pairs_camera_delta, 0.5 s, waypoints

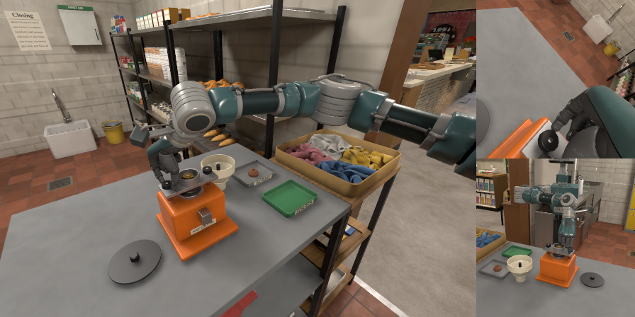R -172 57 523, 1 88 48, -81 -27 52, 19, tips 15 23 125, 15 70 125, 6 44 74, -10 41 66, -21 39 60. Base. Camera 467, -1 -88 -48

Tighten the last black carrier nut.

position x=+0 y=+0 z=+0 rotation rx=+0.0 ry=+0.2 rz=+0.1 grip=-9 thumb thumb_x=+0 thumb_y=+6 thumb_z=-1 index index_x=+0 index_y=-5 index_z=-1 middle middle_x=+0 middle_y=+0 middle_z=+0 ring ring_x=+0 ring_y=+0 ring_z=+0 little little_x=+0 little_y=+0 little_z=+0 | base forward=+0 left=+0 turn_left=+0.0
